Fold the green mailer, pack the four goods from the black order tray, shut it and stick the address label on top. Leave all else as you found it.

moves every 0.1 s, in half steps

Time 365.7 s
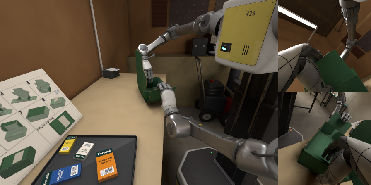C525 R514587487501600500521500402049t513518634i525584636m506584635r488584631e572508553 L528580415483524595504597476058t512492633i525418635m506418636r488417631e579562292

hold
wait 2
Rt501505500i500496500m500496500r500497500
Rt501506500i500494500m500495500r500496500
Ri500494500m500495500r500496500
Rt501504500i500494500m500495500r500496500
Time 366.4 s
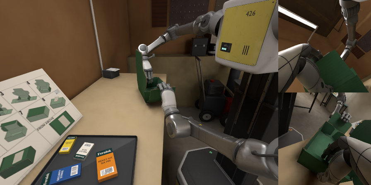C525 R514587487500600500521500402039t514523634i525578636m506579635r488580631e572508553 L528580415483524596504597476058t512492633i525418635m506418636r488417631e579562292

Rt501503500i500494500m500495500r500496500
Rt501503500i500494500m500495500r500496500
Rt500503500i500494500m500495500r500496500
Rt501503500i500494500m500495500r500496500
Rt501503500i500494500m500495500r500496500
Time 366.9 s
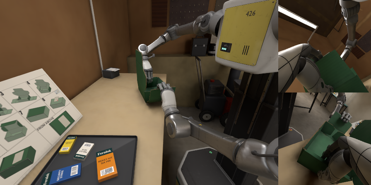C525 R514587487500600500521500402025t515528634i525569636m506571635r488574631e572508553 L528580415483524596504597476058t512492633i525418635m506418636r488417631e579562292

Rt501504501i500494500m500495500r500496500
Ri500494500m500495500r500496500
Rt501504500i500493500m500495500r500496500
Rt501506500i500493500m500495500r500496500
Rt501506500i500494500m500495500r500496500
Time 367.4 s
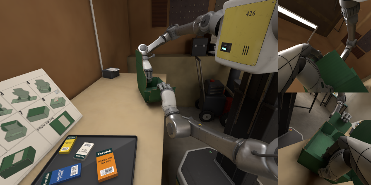C525 R514587487500600500521500402012t516533635i525560636m506564636r488568631e572508553 L528580415483524596504597476058t512492633i525418635m506418636r488417631e579562292

Rt501506500i500497499m500494500r500496500
Rt500501500m500494500r500496500
Rt501509497i499492497m500498499r500495500
Rt503526491i497486495m500496497r500493500
R502498500t505540482i495481491m500493495r500491500
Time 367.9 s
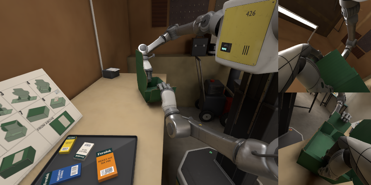C525 R514587487500600500521500402005t516535635i525555636m506557635r488560631e572508553 L528580415483524595504597476058t512492633i525418635m506418636r488417631e579562292

Rt506543479i494478490m499491495r500492500
Rt506542480i493476489m499490495r500494497
Rt505541480r501492496
Rt506542479m500491495
Rt506542479r500494497
Rt506542479
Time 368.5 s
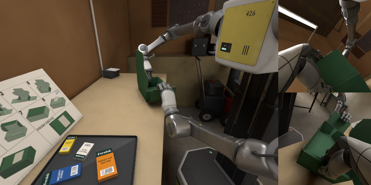C525 R513587487500600500521500402003t516536635i526555636m507556634r488557632e572508553 L528580415483524596504597476058t512492633i525418635m506418636r488417631e579562292

R502498498t506542479
R502502498t506542479
R502506498t506542479
R502510498t506542480
R502512498t506542479m499492496
R502514498t506542479i493478489
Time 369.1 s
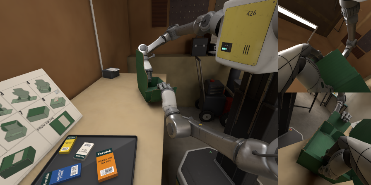C525 R514588487500600500521500402003t516536635i526554636m506556634r488556631e571508553 L529580415483524596503597476058t512492633i525418635m506418636r488417631e579562293

Rt506542479
R502514498t506542479i493477488m499491495r501495498
Rt506542479
Rt506542479
R502514498t506542479
Rt506542479
R502514498500500500500t506542479
Rt506542479 Li500485500m500487500r500485500
Rt506542479 Li499488501m500484502r500484501
Rt506542479 Li499483499m500483501r499484500
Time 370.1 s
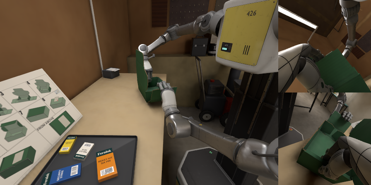C525 R514588487500600500521500402003t516536635i525555636m506556634r489557631e571509553 L528580415483524596503597476071t512492633i525405636m506404637r488403632e578562293

Rt506542479 Li500484498m499483500r497484498
Rt506542479 Li501484497m499483499r497484497
Rt506542479 Li501484496m499483498r498484496
Rt506542479 Li501484494m500483496r499484495
Rt506542479 Li501484494m500483495r499484494
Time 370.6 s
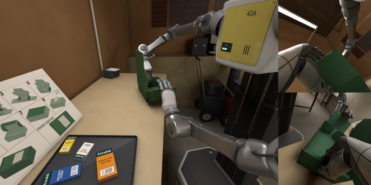C525 R514588487500600500521500402003t516536635i525555636m506556634r489557631e571509553 L528580415483524596503597476099t512492633i526378629m505376634r485377627e578562293

Rt506542479 Li501485493m500483494r499485493
Rt506542479 Li501485491m500484493r499486492
Rt506542479 Li501488492m500485492r499489494
Rt506542479 Li501489492m500489494r499493496
Rt506542479 Li501491492m500492496r499495498
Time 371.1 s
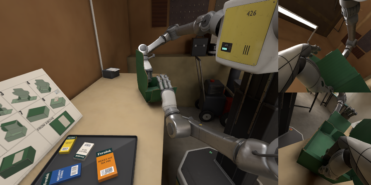C525 R514588487500600500521500402003t516536635i525555636m506556634r489557631e571509553 L528580415483524596503597476104t512492633i528356616m505352623r483358617e578562293

Rt506542479 L502500500500498500500m500495497r500495498
Rt506542479 L506504501500494500500i501496495m500495497r500496497
Rt506542479 L509506504502490500500i501495495m500495498r500496497
Rt506542479 L509508504502490500500m500496498
Rt506542479 L509508504502490500500i500496496m500498499
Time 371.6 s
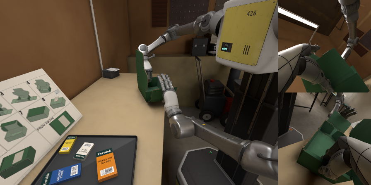C525 R514588487500600500521500402003t516536635i525555636m506556634r489557631e571509553 L530581416476523594505597477104t511494634i528352613m505344619r483351613e583565293

Rt506542479 L507508504502490500500m500499499
Rt506542479 L506508508502490500500
Rt506542479 L504506509502490500500
Rt506542479 L502506509502492500500
Rt506542479 L502504511502492500500i500499499
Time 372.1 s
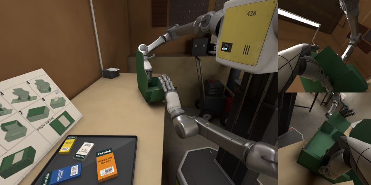C525 R514588487500600500521500402003t516536635i525555636m506556634r489557631e571509553 L530583419468521592506598479104t512491634i528351612m505344619r483351613e590571297

Rt506542479 L500500510502492500500
Rt506542479 L498498510502492500500
Rt506542479 L498498510502494500500
Rt506542479 L498494508502496500500
Rt506542479 L500492508502496500500
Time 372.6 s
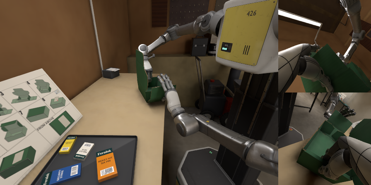C525 R514588487500600500521500402003t516536635i525555636m506556634r489557631e571509553 L529583421463520591507598481104t512491634i528350611m505344619r483351613e594575301

Rt506542479 L501492506
Rt506542479 L501492506502498502500
Rt506542479 L498492508502496502500
Rt506542479 L498492508
Rt506542479 L500492508502498500500
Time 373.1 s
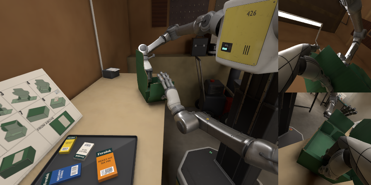C525 R514588487500600500521500402003t516536635i525555636m506556634r489557631e571509553 L529581423460519590507598482104t512491634i528350611m505344619r483351613e596577303

Rt506542479 L500492508502498500500
Rt506542479 L498494508502496500500
Rt506542479 L498494508
Rt506542479 L500494510
Rt506542479 L498492510502498500500
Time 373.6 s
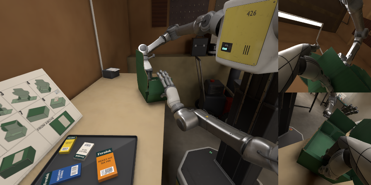C525 R514588487500600500521500402003t516536635i525555636m506556634r489557631e571509553 L529579426459518589507598484104t512491634i528350611m505344619r483351613e597579306

Rt506542479 L498494510
Rt506542479 L500496510
Rt506542479 L498496510
Rt506542479 L497496512
Rt506542479 L499498512
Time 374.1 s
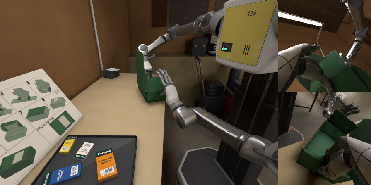C525 R514588487500600500521500402003t516536635i525555636m506556634r489557631e571509553 L528578429458517589507599484104t512491634i528350611m505344619r483351613e597580309

Rt506542479 L500498510
Rt506542479 L498496508
Rt506542479 L498496508
Rt506542479 L499498506
Rt506542479
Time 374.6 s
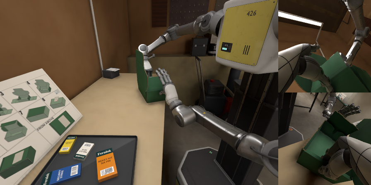C525 R514588487500600500521500402003t516536635i525555636m506556634r489557631e571509553 L527577431458517589507599484104t512491634i528350611m505344619r483351613e597581311

Rt506542479
Rt506542479 L500498500
Rt506542479
Rt506542479 Li499506505m501510507r502509507
Rt506542479 Li499511510m501515511r504514510
Rt506542479 Li499513511m502515510r504514510
Rt506542479 Li501514510m502516509r503515508
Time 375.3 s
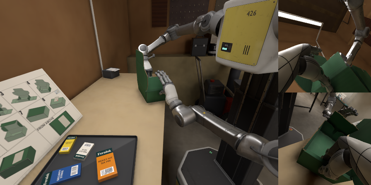C525 R514588487500600500521500402003t516536635i525555636m506556634r489557631e571509553 L527577431458517589507599484104t512492634i527364623m507360630r487366624e596581311

Rt506542479 Li501515509m501517508r501516507
Rt506542479 Li501515508m500517507r501516507
Rt506542479 Li499516507m500517505r501516505
Rt506542479 Li499516506m500517504r501517504
Rt506542479 Li498516505m500518503r500517503
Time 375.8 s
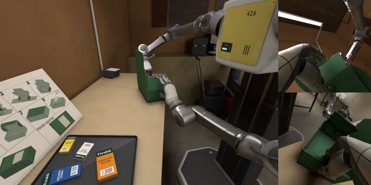C525 R514588487500600500521500402003t516536635i525555636m506556634r489557631e571509553 L527577431458517589507599484091t511494633i527387635m507386640r489391633e596581311

Rt506542479 Li499511503m500516502r500515502
Rt506542479 Lm500512500r500511500
Rt506542479 Lm500507499r500507499
Rt506542479 Li500501500m499505498r500505498
Rt506542479 Li500494498m499499498r500506498
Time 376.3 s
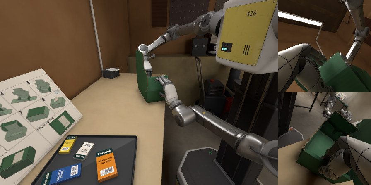C525 R514588487500600500521500402003t516536635i525555636m506556634r489557631e571509553 L527577431458517589507599484075t511493633i526399638m507405640r489409633e596581311

Rt506542479 Li500508501m500517498r500516498
Rt506542479 Li500517502m500517498r500513499
Rt506542479 Li500517501m500516497r500511499
Rt506542479 Li500513500m500510497r500505500
Rt506542479 Li499509499
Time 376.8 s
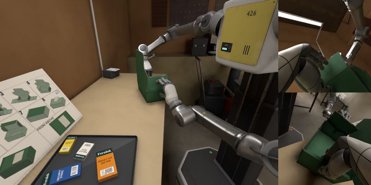C525 R514588487500600500521500402003t516536635i525555636m506556634r489557631e571509553 L527577431458517589507599484057t511493633i526415638m507425636r489426631e596581311

Rt506542479 Li499508499
Rt506542479 Li499506499
Rt506542479 Li500505498
Rt506542479 Li500504498
Rt506542479 Li500503498
Rt506542479
Rt506542479
Rt506542479 L500500500500500500500
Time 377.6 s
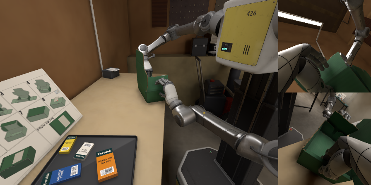C525 R514588487500600500521500402003t516536635i525555636m506556634r489557631e571509553 L527577431458517589507599484049t512493633i525428635m507428635r489427631e596581311

Rt506542479 L500498502496502499500
Rt506542479 L499498504491504496500
Rt506542479 L499498506487506493500
Rt506542479 L499500506485506493500
Rt506542479 L496498507483508494500i500500501
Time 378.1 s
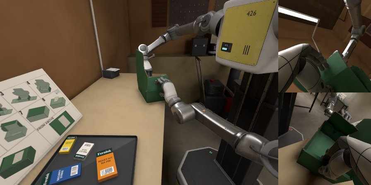C525 R514588487500600500521500402003t516536635i525555636m506556634r489557631e571509553 L527577433462527589510596475049t512493633i525428635m507428635r489427631e594580309

Rt506542479 L496498507481510494500
Rt506542479 L496498507479508493500
Rt506542479 L497500505479508491500i499501500
Rt506542479 L497500505481508494500
Rt506542479 L499500506481508494500i499502499
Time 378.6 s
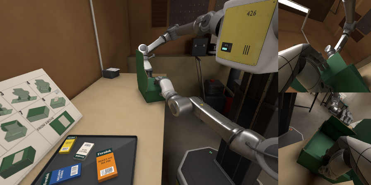C525 R514588487500600500521500402003t516536635i525555636m506556634r489557631e571509553 L526578435472545585513589457048t512492633i524428636m507428635r489427631e587575306

Rt506542479 L498502508479508493500
Rt506542479 L498502508479508495500i501502498
Rt506542479 L498502508479508495500
Rt506542479 L498502510479508493500i502500500
Rt506542479 L498502510479504493500i500498501m499500500
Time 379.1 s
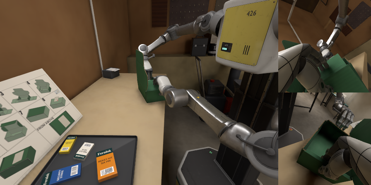C525 R514588487500600500521500402003t516536635i525555636m506556634r489557631e571509553 L526580436481563576515578439047t512492633i525430634m507428635r489427631e577569305

Rt506542479 L498502510479502495500m499499501
Rt506542479 L498502508479502495500
Rt506542479 L498504508477500495500m500498502
Rt506542479 L498506508477500495500m501498502e481498520
Rt506542479 L500504510479500495500m502498501
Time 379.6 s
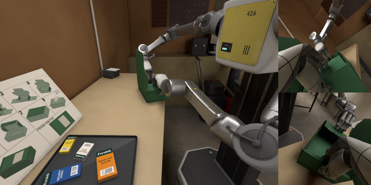C525 R514588487500600500521500402003t516536635i525555636m506556634r489557631e571509553 L525581438485578561518563424049t512492633i525428635m506427636r489427631e571567309

Rt506542479 L500504510477500495500m502500500
Rt506542479 L498506508477500495500m501502499
Rt506542479 L498506508477500495500m500504498
Rt506542479 L498506508479500495500m499504498
Rt506541479 L500506508480500496500m498504498
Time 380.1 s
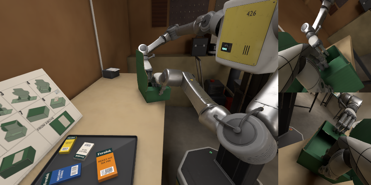C525 R514588487500600500521500402003t516536635i525555636m506556634r489557631e571509553 L525583440489589544520545413048t512492633i525428635m508428634r489427631e563563315

Rt506541479 L501506506482500496500m497503499
Rt506541480 L499504504486500497500m497501501
Rt506541480 L498502502490500498500m498498503
Rt506541480 Lm500497503
Rt506541480 Lm503495503
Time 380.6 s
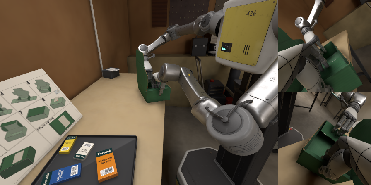C525 R514588487500600500521500402003t516536634i525555636m506556634r489557631e571509553 L525584440492594534522535409048t512493633i525428635m504429636r489427631e557560318

Rt506541480 Lm504496502
Rt506542480 L502500500m504498500
Rt506542480 Lm503502498
Rt506541480 L502502500498500500500m501504497
Rt506541480 L502504500494500499500i500500501
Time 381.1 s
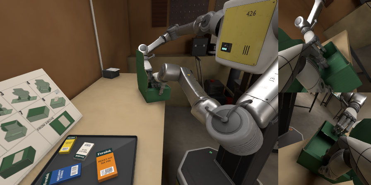C525 R514588487500600500521500402003t516536634i525555636m506556634r489557631e571509553 L525584441492594533522534409050t512493633i525428635m509424636r489427631e557560318

Rt506542480 L502506502488500497500
Rt506542480 L501508504486500497500i500500501m500503499
Rt506542480 L501510504484500497500m500503499
Rt506541480 L501510504482500496500m500502499
Rt506542480 L501510504480500496500i500500499
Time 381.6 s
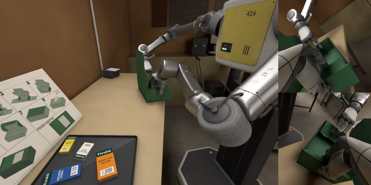C525 R514588487500600500521500402003t516536635i525555636m506556634r489557631e571509553 L525586441494597522522523405049t512493633i525428636m509428634r489427631e552556323

Rt506542480 L499510504482500496500
Rt506542480 L500510502482500496500
Rt506542480 L500510500484500497500
Rt506542480 L500508502486500497500
Rt506542480 L500506502488500497500
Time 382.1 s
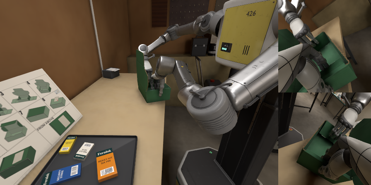C525 R514588487500600500521500402003t516536635i525555636m506556634r489557631e571509553 L525589441499600506523506403048t512492633i525428635m509429633r489427631e546551329

Rt506542480 L500504502492500498500
Rt506542480
Rt506542480
Rt506542480
Rt506542480
Rt506542480 L500502498t501495501i500501501m497497502r500503500
Rt506542480 L501502494i500504501r500505500
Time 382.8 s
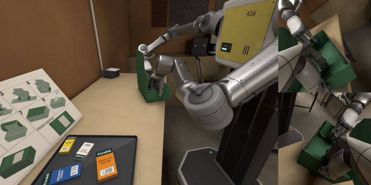C525 R514588487500600500521500402003t516536635i525555636m506556634r489557631e571509553 L525590441500600502523502403048t512492634i525428636m508427635r489429631e545549330

Rt506542480 L502502490t501495500i500501500
Rt506542480 L503502488t501491500i500503499m500501500
Rt506542480 L503500488498500500500t500491499i499506497m500502499
Rt506542480 L501500488t500491499i499508498m500504499r500503499
Rt506542480 L500500490t500493500m500504500
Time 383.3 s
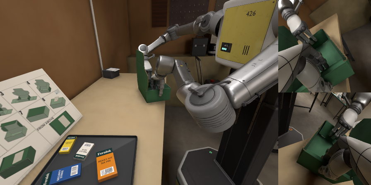C525 R514588487500600500521500402003t516536635i525555636m506556634r489557631e571509553 L525590439500600501523501403036t513482633i525431635m506429635r489432631e545549328

Rt506542480 L502500490t499494500i500506499
Rt506542480 L503498488t499495500i500507499m500503500
Rt506542480 L503498488t499495499i500507499m500504499
Rt506542480 L503500488t500495499i499507499m500504499
Rt506542480 L503500488498500500500t500495500i499507499m500504500
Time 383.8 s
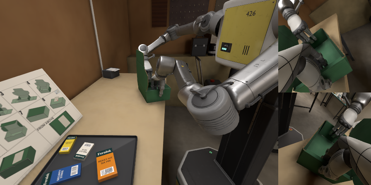C525 R514588487500600500521500402003t516536635i525555636m506556634r489557631e571509553 L526590436500600501523501403024t515474633i525434636m507433635r489434631e546549326

Rt506542480 L503500488t500496500i499507499
Rt506542480 L502498490t500496499i499508498m500504499
Rt506541480 L502500492t500494499i499509498m500506499
Rt506541480 L502500492t500494499i499510498
Rt506541480 L502500490t500494499i499510497
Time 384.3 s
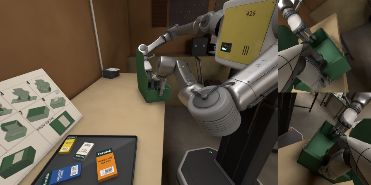C525 R513588486500600500521500402003t516536634i525555636m506556634r489557631e571509553 L526590435500600501523501403016t516468633i525436637m507435636r489434631e546549325

Rt505541480 Lt500495499i498511496m499506498
Rt505541480 Lt499495499
Rt505541480 L501502494t499496499
Rt505541480 Lt499496499
Rt505541480 Lt499496499
Rt505541480 Lt499496499
Rt505541480 Lt499496499
Rt505541480 Lt499496499
Rt505541480 Lt500490497i498514495m500508497r500501500
Rt505541480 L501502496t500485495i498517494m500509496r500502500
Rt505541480 L500502500t500485495
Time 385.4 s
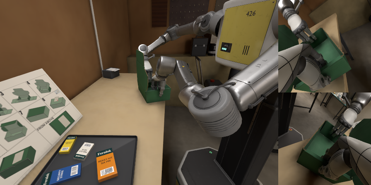C525 R514588486500600500521500402003t516536634i525555636m506556634r489557631e571509553 L526590435500600501523501403014t516467632i525437636m506436636r489435631e546549324

Rt505541480 L500502502t500484495i497517493m500509496r500502499
Rt505541480 L500502502t500482494r500502499
Rt505541480 L499502504t501477492i497518493m499510496
Rt505541480 Lt501476492i497518494m499510497
Rt505541480 Lt502475491i497517494r500501500
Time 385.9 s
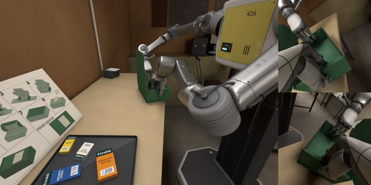C525 R514588486500600500521500402003t516536634i525555636m506556634r489557631e571509553 L526590435500600500523500403010t516467633i525442635m506441634r489437630e546549325

Rt505541480 Lt502474491
Rt506541480 Lt502472489i498514494m500506498r500501500
Rt506541480 Lt502471489i498515494r500501500
Rt506541480 Lt502470488r500501500
Rt506541480 Lt502469487i495516493m500506497r500502500
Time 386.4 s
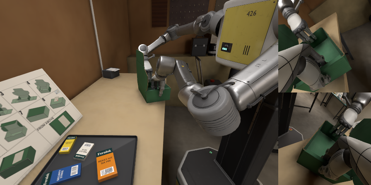C525 R513588486500600500521500402003t516536634i525555636m506556634r489557631e571509553 L525590435500600500523500403004t516466633i529447635m506445634r489439630e546549325

Rt506541480 Lt502467486
Rt506541480 Lt503466484i491515492r500502500
Rt506541480 Lt503465484i491516492r500502500
Rt506541480 Lt503465484i491517491m499506497
Rt506541480 Lt503465484r500502499
Rt506541480 Lt503465484r500502499
Rt506541480 Lt503465484
R504508501t506541480m500491496 L502500502t503465484
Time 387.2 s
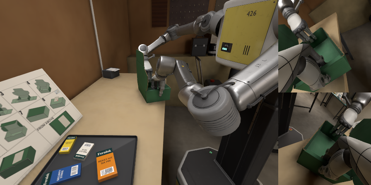C525 R513588486500600500521500402003t516536634i525555636m506556634r489557631e571509553 L526590435500600500523500403003t516465633i526446635m506445634r489443629e546549325

R504502501t506541480 Lt503465484
R504498499t506541480 L502498500t503465484
R503496497t506541480m500491495 L500498498t503465484
R498496489t506541480 L495498493t503466484
R492496482t506542480 L491498486t503466484i494519490
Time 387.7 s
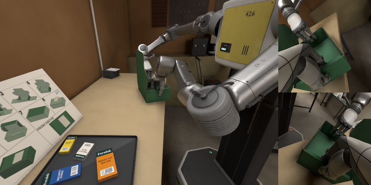C525 R513587486500600500521500402003t516536635i525555636m506556634r489557631e571508553 L525590435500600500523500403003t516465633i526446635m506444635r489443629e546549324

R487496477t506542480 L484498478t503466484
R483496474t506542480 L479498475500502500500t503466484
R480498471500502500500t506542480 L479498473t503466484
R478500469t506542480 L478498470t502466484
R478498469t506542480 L476498470500502500500t502466484
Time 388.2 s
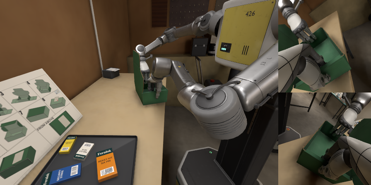C525 R508588479501600500520500402003t516536635i525555636m506556634r489557631e565513550 L519590428500600501522500403003t516464633i525445635m506444635r489443629e546546318

R480496469500502502500t506542479 L476498470t502466484
R480496469t506542479 L476498470t502466484
R480498469t506542479 L476498472500502502500t502466484
R478500469500502500500t506542479 L476500472t502466484
R478500470t506542479 L473498473t502466484
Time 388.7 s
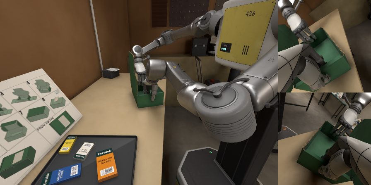C525 R502588472501600500519500402003t516536635i525555636m506556634r489557631e558517546 L512590420499600500521501402003t516464633i525445635m506444635r489443629e545542312

R476498468t506542479 L474498472t502466484r500502500
R477498466500502502500t506542479 L476498472500502500500t502466484
R479500467t506542479 L476498470t502466484
R481500467t506542479 L476500470500502500500t502466484i495519491r500502499
R481500467500502500500t506542479 L477500472t502466484r500503499
